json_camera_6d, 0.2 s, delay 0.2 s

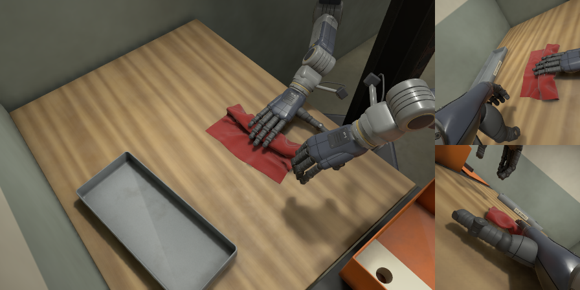R 170 -20 980, -22 78 58, -63 34 -70, 96, tips 123 19 41, 27 145 95, 4 153 102, -17 145 97, -41 127 80. L 221 46 755, 5 58 81, 100 -4 -3, 62, tips 15 -8 124, 21 -85 125, 4 -85 125, -13 -85 121, -28 -88 109. Base. Camera 1574, -5 -58 -81
{"right": {"position": [0.170, -0.020, 0.980], "rotation": [0.741, 0.523, -0.421, -0.633, 0.337, -0.697], "gripper": 0.096, "thumb": [0.123, 0.019, 0.041], "index": [0.027, 0.145, 0.095], "middle": [0.004, 0.153, 0.102], "ring": [-0.017, 0.145, 0.097], "little": [-0.041, 0.127, 0.080]}, "left": {"position": [0.221, 0.046, 0.755], "rotation": [-0.011, -0.814, 0.581, 0.999, -0.036, -0.031], "gripper": 0.062, "thumb": [0.015, -0.008, 0.124], "index": [0.021, -0.085, 0.125], "middle": [0.004, -0.085, 0.125], "ring": [-0.013, -0.085, 0.121], "little": [-0.028, -0.088, 0.109]}, "base": [0.000, 0.000, 0.000]}

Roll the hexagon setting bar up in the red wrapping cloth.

{"right": {"position": [0.156, -0.004, 0.977], "rotation": [0.740, 0.520, -0.427, -0.639, 0.345, -0.687], "gripper": 0.096, "thumb": [0.124, 0.019, 0.041], "index": [0.027, 0.142, 0.098], "middle": [0.004, 0.152, 0.102], "ring": [-0.017, 0.145, 0.097], "little": [-0.040, 0.123, 0.084]}, "left": {"position": [0.220, 0.046, 0.755], "rotation": [-0.011, -0.814, 0.581, 0.999, -0.036, -0.031], "gripper": 0.063, "thumb": [0.015, -0.008, 0.124], "index": [0.021, -0.086, 0.125], "middle": [0.004, -0.085, 0.125], "ring": [-0.013, -0.086, 0.121], "little": [-0.027, -0.088, 0.109]}, "base": [0.000, 0.000, 0.000]}
